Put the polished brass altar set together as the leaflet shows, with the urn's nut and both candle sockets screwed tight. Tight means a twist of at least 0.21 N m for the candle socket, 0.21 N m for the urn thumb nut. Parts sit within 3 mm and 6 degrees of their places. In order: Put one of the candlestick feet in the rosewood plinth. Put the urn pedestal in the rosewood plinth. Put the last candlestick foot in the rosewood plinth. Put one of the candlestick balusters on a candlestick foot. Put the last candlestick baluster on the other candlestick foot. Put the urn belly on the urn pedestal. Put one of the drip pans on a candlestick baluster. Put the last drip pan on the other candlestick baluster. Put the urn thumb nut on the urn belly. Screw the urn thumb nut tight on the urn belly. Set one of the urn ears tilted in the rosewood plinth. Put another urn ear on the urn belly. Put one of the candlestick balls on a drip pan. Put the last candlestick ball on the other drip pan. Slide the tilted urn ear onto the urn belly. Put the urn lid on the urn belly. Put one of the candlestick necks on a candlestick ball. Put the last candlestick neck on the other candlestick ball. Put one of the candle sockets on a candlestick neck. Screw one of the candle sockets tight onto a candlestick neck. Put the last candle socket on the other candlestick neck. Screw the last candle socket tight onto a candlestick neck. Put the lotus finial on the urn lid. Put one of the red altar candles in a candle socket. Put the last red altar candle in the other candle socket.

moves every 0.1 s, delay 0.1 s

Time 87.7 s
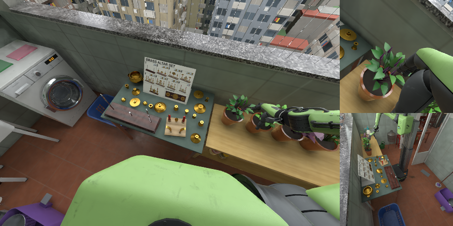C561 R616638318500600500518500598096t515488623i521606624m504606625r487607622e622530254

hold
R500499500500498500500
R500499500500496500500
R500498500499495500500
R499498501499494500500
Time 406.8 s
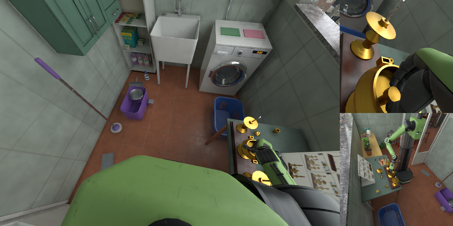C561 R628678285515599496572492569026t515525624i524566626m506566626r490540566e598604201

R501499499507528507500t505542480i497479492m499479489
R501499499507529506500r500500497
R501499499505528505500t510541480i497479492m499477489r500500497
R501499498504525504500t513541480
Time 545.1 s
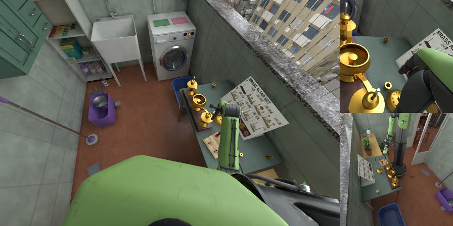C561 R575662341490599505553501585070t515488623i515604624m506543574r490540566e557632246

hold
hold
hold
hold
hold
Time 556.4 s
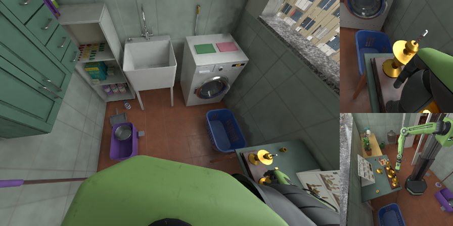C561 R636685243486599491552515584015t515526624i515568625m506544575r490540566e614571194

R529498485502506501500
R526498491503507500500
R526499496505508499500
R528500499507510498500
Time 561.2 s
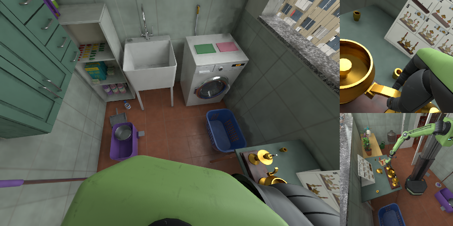C561 R665692206487599509595509531005t515532624i515561626m506544575r490540566e604585187

Rt501508498i502492497m500500497r500500498
Rt501513496i502487495r500500497
Rt501514495i502487495m500500497
Ri502487496m500500497r500500497
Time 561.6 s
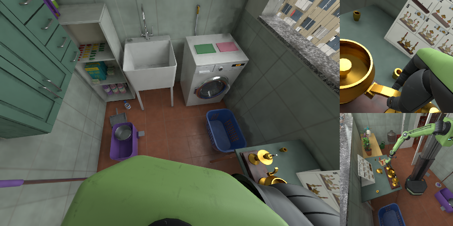C561 R665692206487599509595509531003t515533624i516559625m506544572r490540564e604585187

Rm500500497r500500497
Rm500500497
Rt501513496i502486495m500500497r500500497
R499499501499500500500
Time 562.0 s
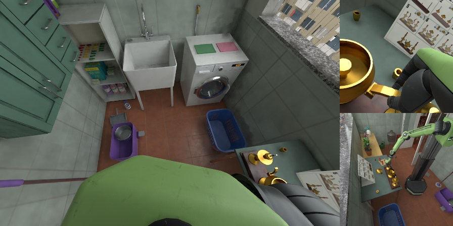C561 R665692206487599509595509531003t516534624i516560625m506544569r490540561e604585187

R499499501497500499500m500500497r500501497
R499498502495500498500
R498498503493500497500
R497497504491500495500m500500497r500501498
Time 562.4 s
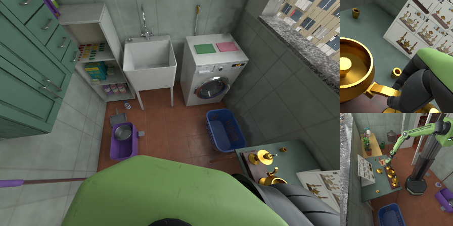C561 R664692206489599504595509530003t516534624i516560625m506544566r490541558e605583187

R497497505490500494500
R496497505489500494500
R496497505489500493500
R496497505489500492500
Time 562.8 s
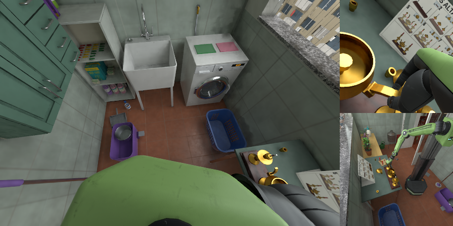C561 R664691207498599489596505528003t515534624i516560625m506544563r490542556e607580187

R496498506489500492500
R496499506488500492500
R496499506488500493500
R496500505491500495500
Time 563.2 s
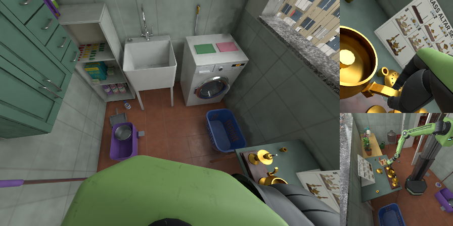C561 R663690209509596472596499528003t515534624i516560625m506544563r490542556e607581187

hold
R499501501
hold
hold
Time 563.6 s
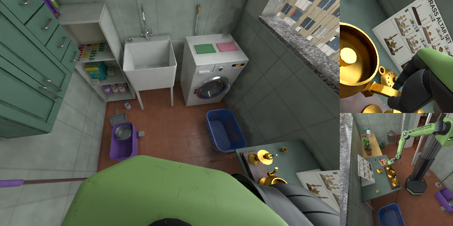C561 R663689209512593466596497528003t515534624i516560625m506544563r490542556e606583188

R498500502496501498500
R497499503492502496500
R496500505488503495500
R497500507485503496500
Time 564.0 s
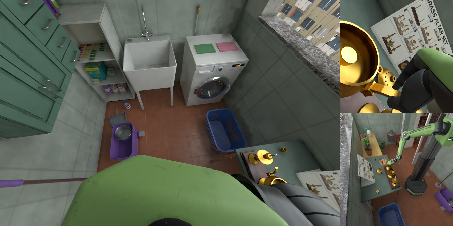C561 R662689210515590459596496526003t515534624i516560625m506544563r490542556e605585188

R498501509483504498500
R499501509483504500500
R500502508484504502500
R501502507487503503500
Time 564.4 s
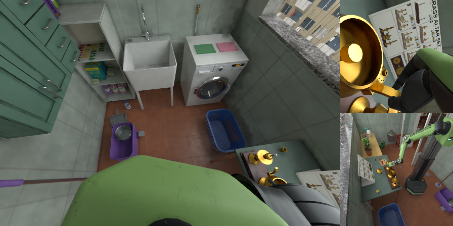C561 R662688212515577438598498521003t514534624i516560625m506544563r490542556e602595193

R500502505493502502500
hold
Rt504512496m500501500r500501500
hold
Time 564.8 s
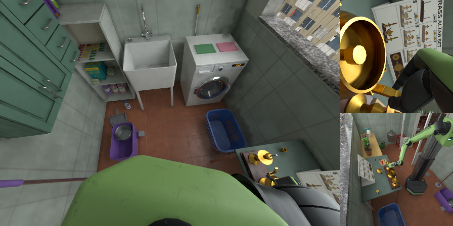C561 R662688213512571431598502519003t514534624i516560625m506544563r490542556e601600198

hold
R500501500
R500500500
R500500500499500500500
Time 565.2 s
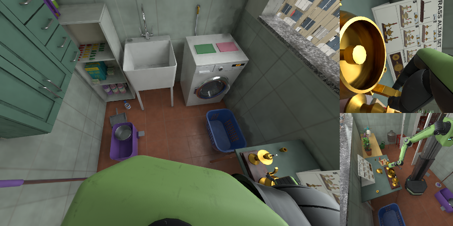C561 R662688213512572431598502519003t515534624i516560625m506545563r490543556e601600198

R500501499
R501502500498501501500
R501503501497501502500
R501504503497501503500
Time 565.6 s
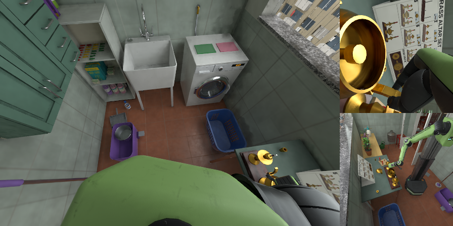C561 R662688213510570429598504518003t515534624i516560625m506545563r490543556e600601199

R501505503497501503500
hold
hold
hold
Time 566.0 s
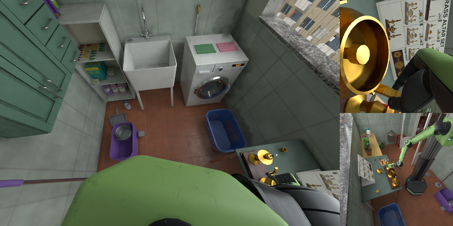C561 R662689214508567426598507517004t514533624i516559625m506545563r490543556e600604202

R500500500
R499499500500499500500t505513496
R500499500
R501500499
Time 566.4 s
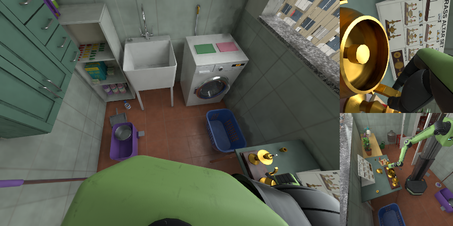C561 R662688214508567426598507517004t515533624i516559625m506545563r490543556e600603202

hold
R500500499
hold
hold
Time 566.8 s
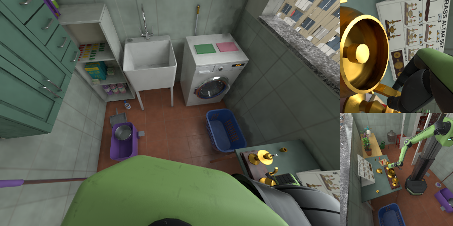C561 R662688213509567426598507518004t516533624i516559625m506545563r490543556e600603201

R500500500501498500500t503517495i503484494
R499499500t504526490i505475489
R499499500500498500500t504529488i505472487
Ri506471486
